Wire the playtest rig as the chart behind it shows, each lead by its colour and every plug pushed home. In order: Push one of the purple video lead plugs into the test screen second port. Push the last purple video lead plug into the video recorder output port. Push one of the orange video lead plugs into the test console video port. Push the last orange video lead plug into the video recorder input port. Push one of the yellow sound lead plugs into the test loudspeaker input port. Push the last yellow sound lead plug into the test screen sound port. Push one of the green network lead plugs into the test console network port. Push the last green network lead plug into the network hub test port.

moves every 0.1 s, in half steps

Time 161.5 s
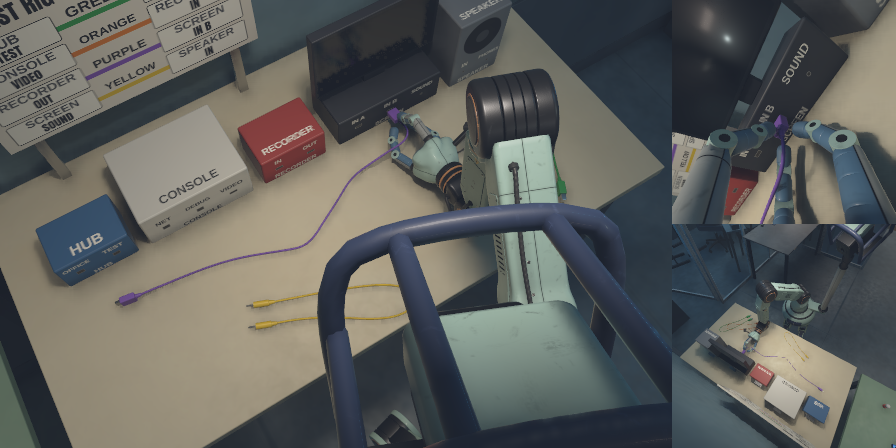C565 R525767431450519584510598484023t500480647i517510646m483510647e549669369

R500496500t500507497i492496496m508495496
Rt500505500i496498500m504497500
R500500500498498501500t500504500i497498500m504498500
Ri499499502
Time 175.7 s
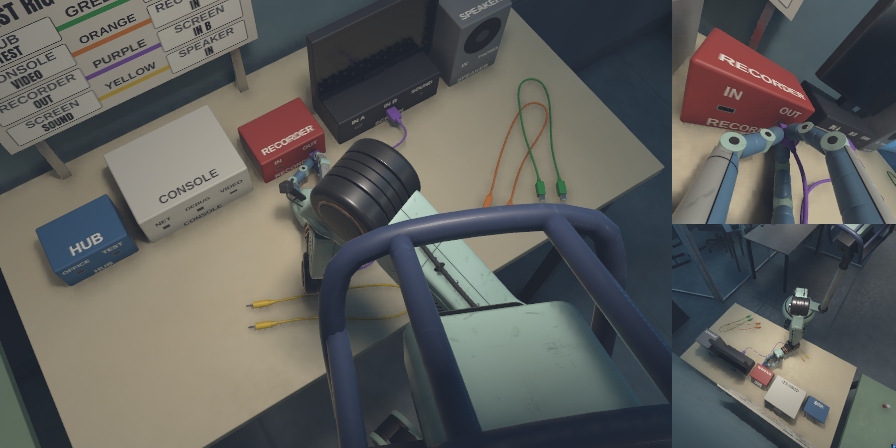C565 R482766409490521597599490512006t500491645i511504646m488504645e503667341

R495504509
R497502508
hold
hold
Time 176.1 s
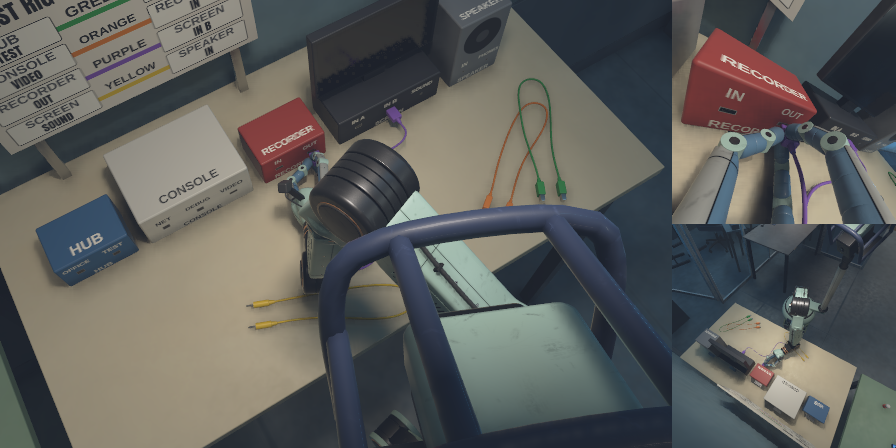C565 R481766410490521597599490512005t500491645i511504646m488504645e503668341

R499502507t500509495i483492490m517494491
R499502509498500501500
R502500506492500497500t500504497i488495493m512496494
R503498501488500492500t500495501i498501499m502502499
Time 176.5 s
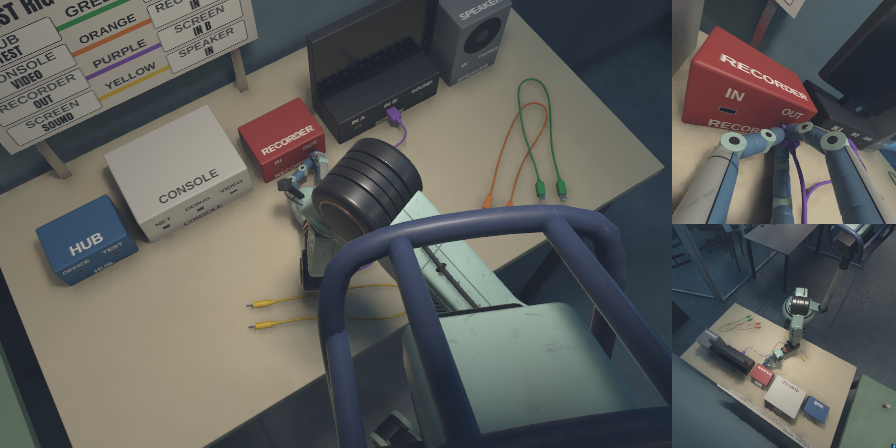C565 R481766410491523597599489512005t500492644i511504646m488503645e504666340

R504500500492496491500t500489502i505505501m496506501
R507502497500488489500t500489502i506506501m495507501
R515502494508476483500i506506501m495506502
R518502490514464477500t500498501i503503501m497503501
